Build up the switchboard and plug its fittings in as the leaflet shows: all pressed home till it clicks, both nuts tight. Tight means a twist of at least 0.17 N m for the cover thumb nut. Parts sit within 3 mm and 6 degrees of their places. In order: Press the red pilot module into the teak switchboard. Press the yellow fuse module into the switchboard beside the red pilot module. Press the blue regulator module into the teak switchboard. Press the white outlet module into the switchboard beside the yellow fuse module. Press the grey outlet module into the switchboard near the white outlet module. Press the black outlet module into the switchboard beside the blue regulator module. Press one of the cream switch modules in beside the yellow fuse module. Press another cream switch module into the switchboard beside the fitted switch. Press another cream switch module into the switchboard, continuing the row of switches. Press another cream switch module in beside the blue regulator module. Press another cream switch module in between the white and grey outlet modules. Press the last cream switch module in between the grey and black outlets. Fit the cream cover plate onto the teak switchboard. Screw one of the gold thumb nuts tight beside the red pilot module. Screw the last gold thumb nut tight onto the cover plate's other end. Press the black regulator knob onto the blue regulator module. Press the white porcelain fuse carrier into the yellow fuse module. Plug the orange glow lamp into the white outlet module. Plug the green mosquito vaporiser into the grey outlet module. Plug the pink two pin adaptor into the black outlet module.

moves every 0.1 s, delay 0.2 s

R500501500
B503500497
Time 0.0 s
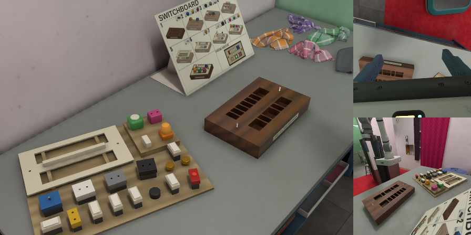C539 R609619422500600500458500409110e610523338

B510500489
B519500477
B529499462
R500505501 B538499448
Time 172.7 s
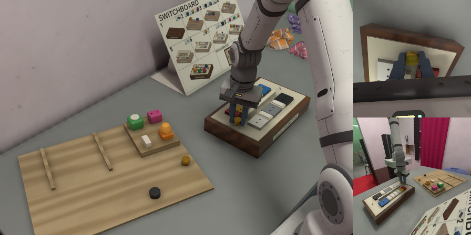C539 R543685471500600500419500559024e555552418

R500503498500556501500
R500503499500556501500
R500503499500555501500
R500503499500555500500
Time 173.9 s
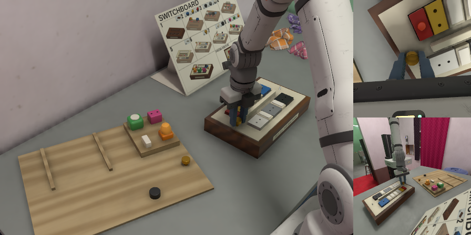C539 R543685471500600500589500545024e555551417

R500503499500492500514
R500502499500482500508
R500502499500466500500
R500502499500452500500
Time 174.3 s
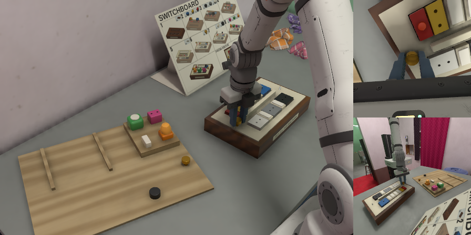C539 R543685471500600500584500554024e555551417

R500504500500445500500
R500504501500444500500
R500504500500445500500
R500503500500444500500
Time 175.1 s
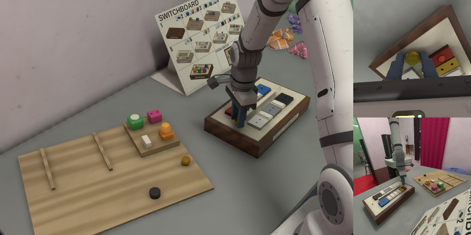C539 R543684470500600500453500588032e555551417

R500504500500444500500
R500504500500444500500
R500504500500445500500
R500504500500444499500
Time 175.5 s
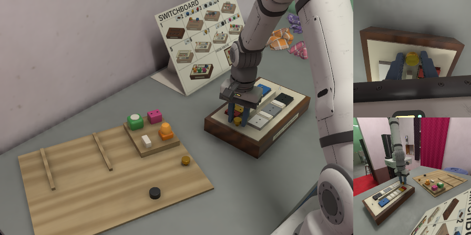C539 R543684470500600500408500539032e555551417

R500504500500444499500
R500504500500444500500
R500504500500445500500
R501504500500445500500
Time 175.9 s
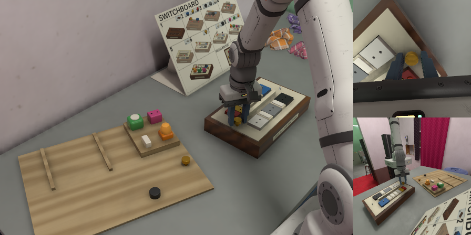C539 R543684470500600500407500463032e555552417

R500504500500444500500
R500504499500444500500
R500503499500444500500
R501503500500444500500
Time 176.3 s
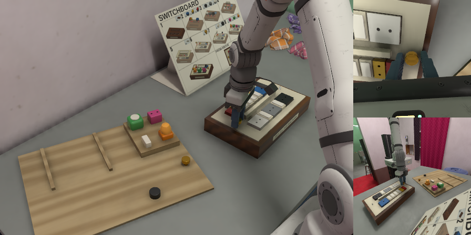C539 R543685471500600500460500408032e555552418

R501504500500444500500
R500504500500445500500
R500504500500445500500
R500504500501444500500
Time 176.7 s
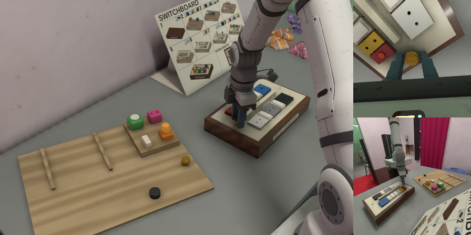C539 R543685470500600500536500407032e555551417

R500504500501444500500
R500504500500451500480
R500503501500487500500
R500504500500527500500
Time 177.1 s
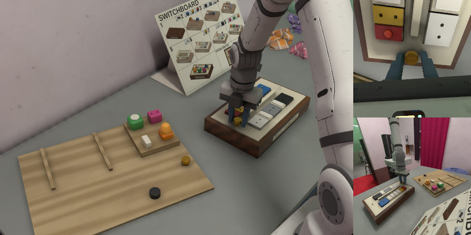C539 R543685471500600501591500458032e555551417

R500503500500550500500
R500504499500555500500
R500504499500555500500
R500504499500555500500
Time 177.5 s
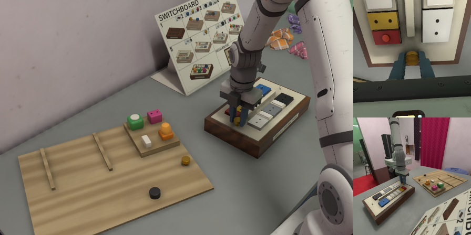C539 R543685471500600501564500423024e555551417

R500503499500555500500
R501503499500555500500
R501503499500554500500
R500503499500554500500
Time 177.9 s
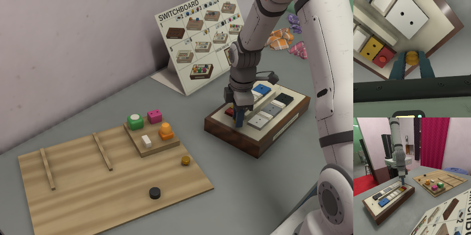C539 R543685471501600500503500400024e555552417

R500503499500555500500
R500503499500555500500
R500503499500555500500
R500503499500555500500
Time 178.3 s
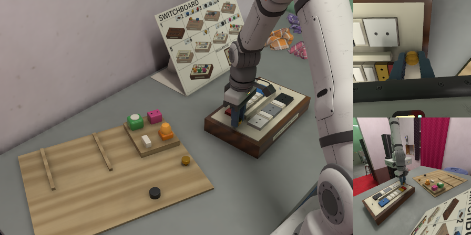C539 R543685471501600500433500426024e555552418

R500503499500555500500
R499503499500554500500
R499503498500554500500
R499503498500555500500
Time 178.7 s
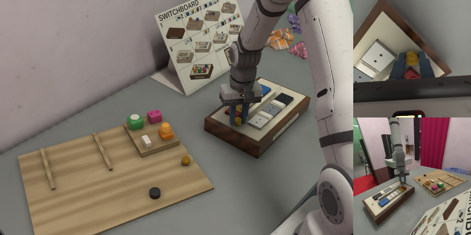C539 R543685471500600500400500502024e555552418

R499503498500555500500
R499503499500555501500
R500503500500555501500
R501503500500556500500
